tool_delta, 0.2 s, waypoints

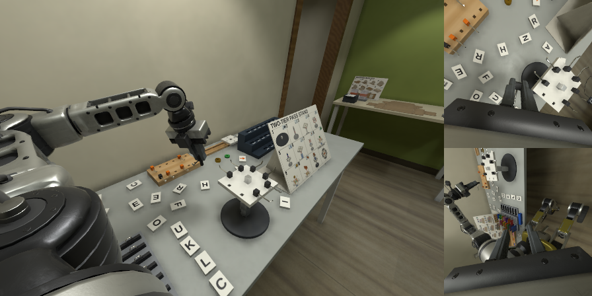R 268 143 6, -59 71 39, 59 71 -39, 36. L -69 291 474, 26 94 23, 93 -17 -34, 13. Base. Head 48 29. Camera 1274, 0 49 87, 100 0 0

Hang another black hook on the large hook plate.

R500500500500500500500 L480554503500500521487 B500500500
